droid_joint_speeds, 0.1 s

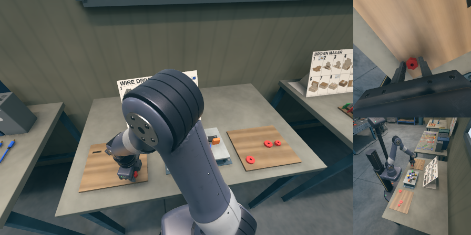R joints -46 34 104 0 42 -28, 328 275 28, 0 0 -100, 96 -28 0, 37. Torso joints 500. Base. Head -10 46. Camera 20 141 677, 69 -12 -72, -17 -99 0

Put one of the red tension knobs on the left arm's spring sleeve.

[0.00, 0.00, 0.00, 0.00, 0.01, 0.00, 0.99, 0.000, 0.000, 0.000, 0.00, 0.00, 0.00]
